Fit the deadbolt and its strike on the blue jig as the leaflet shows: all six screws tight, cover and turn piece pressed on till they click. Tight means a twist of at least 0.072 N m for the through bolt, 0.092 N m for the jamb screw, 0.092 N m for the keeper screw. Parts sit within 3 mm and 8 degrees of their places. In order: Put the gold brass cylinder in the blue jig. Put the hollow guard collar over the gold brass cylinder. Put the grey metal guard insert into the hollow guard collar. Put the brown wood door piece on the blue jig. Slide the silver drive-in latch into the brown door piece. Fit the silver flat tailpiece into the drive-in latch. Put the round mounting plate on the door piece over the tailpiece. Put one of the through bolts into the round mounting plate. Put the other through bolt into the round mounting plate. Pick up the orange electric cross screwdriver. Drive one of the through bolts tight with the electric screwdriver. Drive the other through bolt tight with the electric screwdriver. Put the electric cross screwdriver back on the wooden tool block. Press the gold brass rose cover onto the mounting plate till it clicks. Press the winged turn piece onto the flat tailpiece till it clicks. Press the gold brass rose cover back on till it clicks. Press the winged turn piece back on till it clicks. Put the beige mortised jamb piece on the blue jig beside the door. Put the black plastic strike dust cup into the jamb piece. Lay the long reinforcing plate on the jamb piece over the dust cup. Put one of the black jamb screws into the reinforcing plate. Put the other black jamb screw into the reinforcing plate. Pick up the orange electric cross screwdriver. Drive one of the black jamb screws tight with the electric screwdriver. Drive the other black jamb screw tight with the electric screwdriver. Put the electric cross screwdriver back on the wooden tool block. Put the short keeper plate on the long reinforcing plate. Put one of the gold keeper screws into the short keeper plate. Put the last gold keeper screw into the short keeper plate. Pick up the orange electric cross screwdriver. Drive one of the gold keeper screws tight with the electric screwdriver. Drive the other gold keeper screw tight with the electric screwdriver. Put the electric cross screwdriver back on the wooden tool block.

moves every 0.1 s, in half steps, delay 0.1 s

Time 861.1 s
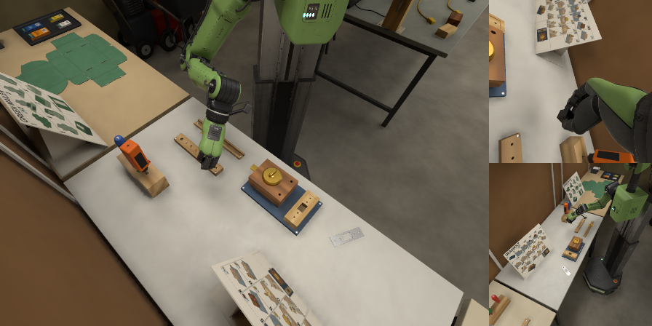C558 R473662354462593500499500400016t516531625i523563625m506562625r490541559e459637441

R502500499
hold
hold
B500500506
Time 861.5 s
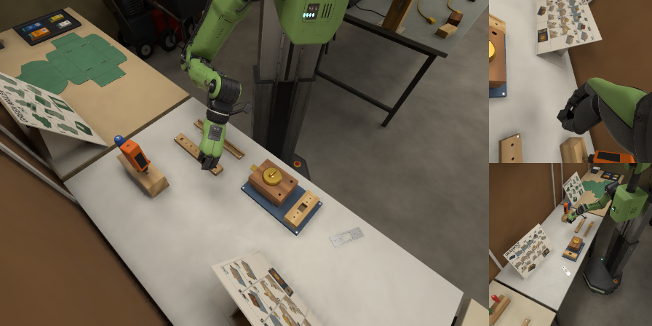C558 R473662354463593501498500400016t516531625i523563625m506562625r490541559e459637441

B500500517
B500500532
B500500545
R501500497t499507499 B500500555
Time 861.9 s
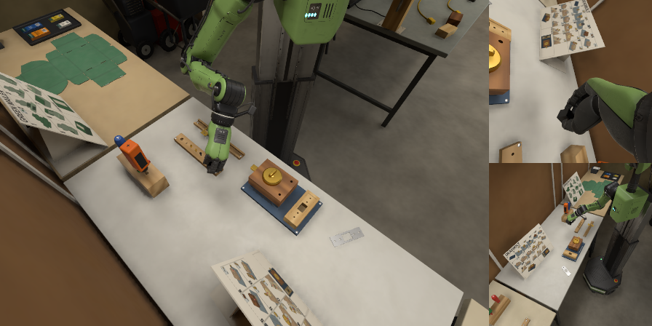C558 R481662348463593497506500400016t516531625i523563625m506562625r490541559e460637434

B500500564
R502500499 B500500571
B500500577
B500500579
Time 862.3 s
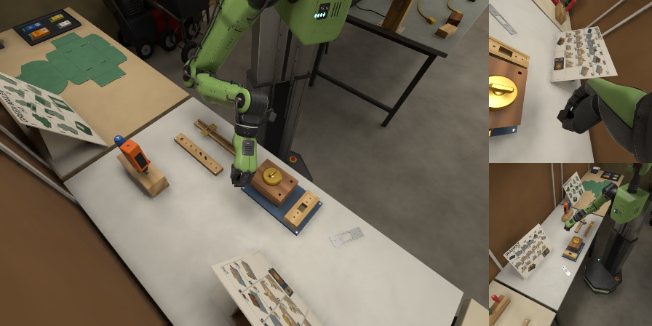C558 R499662338464593491523500403016t515531625i523563625m506562625r490541559e464637422

B500500580
R502500499500498500500 B500500577
B500500574
R501498502500500500500 B500500567
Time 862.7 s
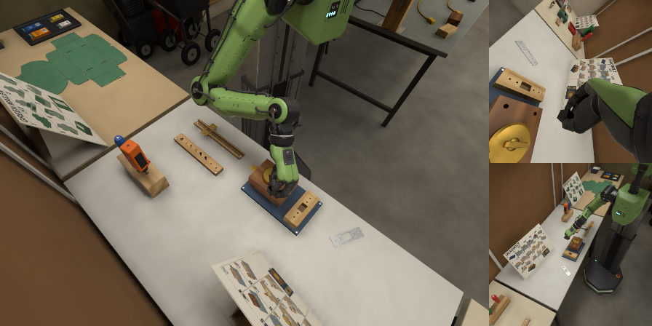C558 R530662330467593482548500412016t515531625i523563625m506562625r490541559e475637400

B500500559
B500500548
B500500536
R498500501 B500500523
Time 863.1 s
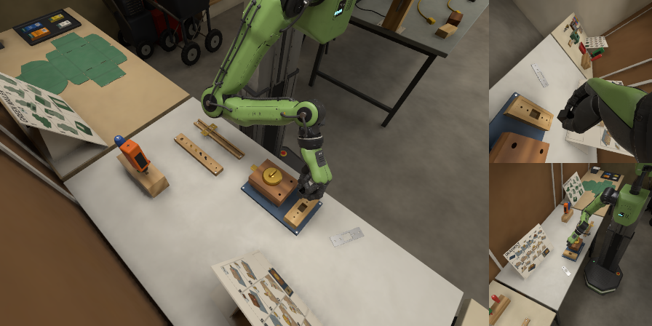C558 R548662329470593478560500420016t515531625i523563625m506562625r490541559e484637390

B500500511
R496500501
R498500501
hold
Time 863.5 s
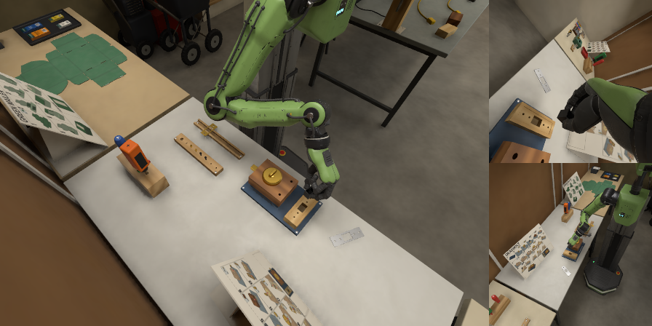C558 R550662329470593477561500421016t515531625i523563625m506562625r490541559e484637388

hold
R500508500500498500500
R500520500500494500500
R499538503500490500500
R499550503500486500500
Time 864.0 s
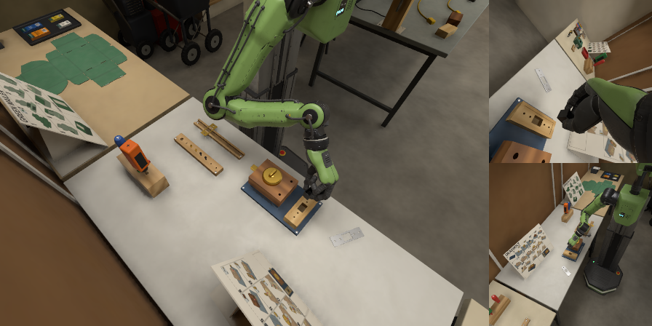C558 R550665329471593476563500423016t515531625i523563625m506562625r490541559e483636390

R500558500500486500500
R502560499500486500500
R503558501500486500500
R499554504500488500500
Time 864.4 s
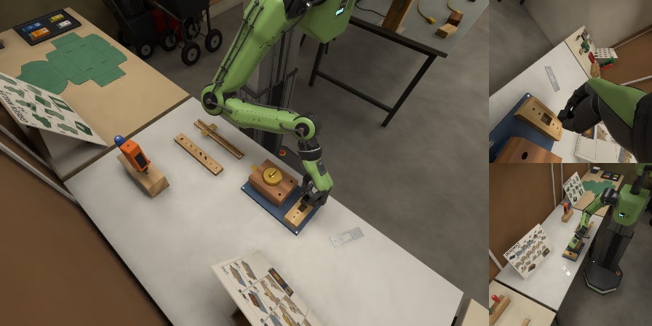C558 R550677329473593474571500429016t515531625i523563625m506562625r490541559e482637396

R499544503499492498500
R499530503499494498500
R499516503
hold
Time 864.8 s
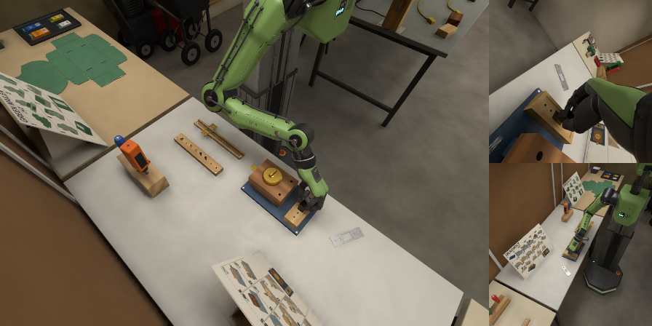C558 R549685329475593472575500434016t515531625i523563625m506562625r490541559e482637399

hold
hold
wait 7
R502500499501500502500
R502502499
